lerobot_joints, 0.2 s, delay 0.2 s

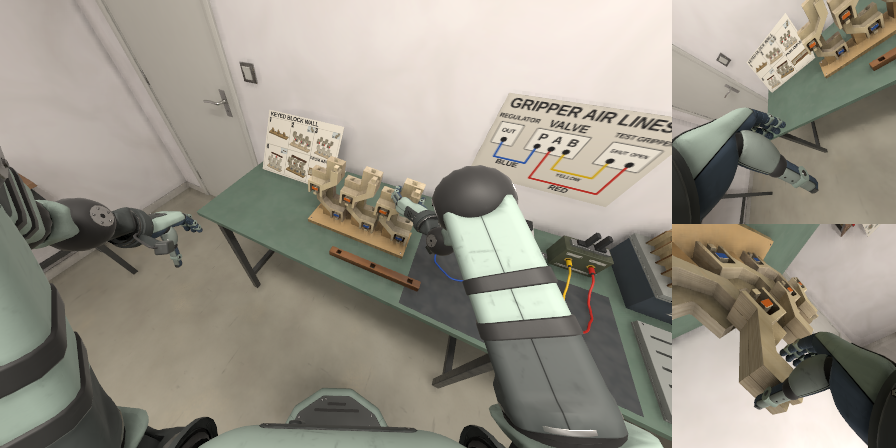R joints 116 -12 -28 99 -51 65 -103, 662 -216 262, 92 -36 -13, 36 93 0, 63, tips 12 1 106, 17 76 107, 3 77 106, -11 78 103. L joints 159 -10 -49 131 -44 -4 -21, 419 334 329, 0 0 -100, -100 0 0, 79, tips 13 7 104, 17 -85 105, 3 -85 106, -11 -86 102. Torso joints 795. Base. Camera 133 2 726, 66 1 -75, 2 -100 0
{"right_j1.pos": 116.3, "right_j2.pos": -12.1, "right_j3.pos": -28.5, "right_j4.pos": 99.0, "right_j5.pos": -50.9, "right_j6.pos": 64.7, "right_j7.pos": -103.0, "right_grip.pos": 78, "right_thumb_x.pos": 11.5, "right_thumb_y.pos": 1.3, "right_thumb_z.pos": 106.2, "right_index_x.pos": 16.9, "right_index_y.pos": 76.2, "right_index_z.pos": 107.1, "right_middle_x.pos": 2.8, "right_middle_y.pos": 77.1, "right_middle_z.pos": 106.4, "right_ring_x.pos": -10.9, "right_ring_y.pos": 78.5, "right_ring_z.pos": 102.9, "left_j1.pos": 159.3, "left_j2.pos": -9.8, "left_j3.pos": -49.2, "left_j4.pos": 131.3, "left_j5.pos": -44.5, "left_j6.pos": -3.9, "left_j7.pos": -21.5, "left_grip.pos": 98, "left_thumb_x.pos": 13.0, "left_thumb_y.pos": 6.7, "left_thumb_z.pos": 104.4, "left_index_x.pos": 17.5, "left_index_y.pos": -84.8, "left_index_z.pos": 105.4, "left_middle_x.pos": 3.0, "left_middle_y.pos": -85.2, "left_middle_z.pos": 105.7, "left_ring_x.pos": -10.9, "left_ring_y.pos": -85.9, "left_ring_z.pos": 102.2, "t1.pos": 794.9, "forward.pos": 0.0, "left.pos": 0.0, "turn_left.pos": 0.0}

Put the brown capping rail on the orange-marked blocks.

{"right_j1.pos": 122.1, "right_j2.pos": -10.4, "right_j3.pos": -24.8, "right_j4.pos": 106.8, "right_j5.pos": -55.5, "right_j6.pos": 61.8, "right_j7.pos": -109.9, "right_grip.pos": 93, "right_thumb_x.pos": 12.5, "right_thumb_y.pos": -5.2, "right_thumb_z.pos": 104.1, "right_index_x.pos": 16.9, "right_index_y.pos": 84.6, "right_index_z.pos": 105.1, "right_middle_x.pos": 2.8, "right_middle_y.pos": 84.2, "right_middle_z.pos": 105.4, "right_ring_x.pos": -10.9, "right_ring_y.pos": 86.6, "right_ring_z.pos": 102.9, "left_j1.pos": 159.4, "left_j2.pos": -9.7, "left_j3.pos": -49.2, "left_j4.pos": 131.4, "left_j5.pos": -44.5, "left_j6.pos": -3.9, "left_j7.pos": -21.6, "left_grip.pos": 98, "left_thumb_x.pos": 12.9, "left_thumb_y.pos": 7.4, "left_thumb_z.pos": 104.9, "left_index_x.pos": 17.5, "left_index_y.pos": -84.8, "left_index_z.pos": 105.3, "left_middle_x.pos": 3.0, "left_middle_y.pos": -85.1, "left_middle_z.pos": 105.7, "left_ring_x.pos": -11.0, "left_ring_y.pos": -85.9, "left_ring_z.pos": 102.2, "t1.pos": 795.0, "forward.pos": 0.1, "left.pos": 0.2, "turn_left.pos": 0.0}
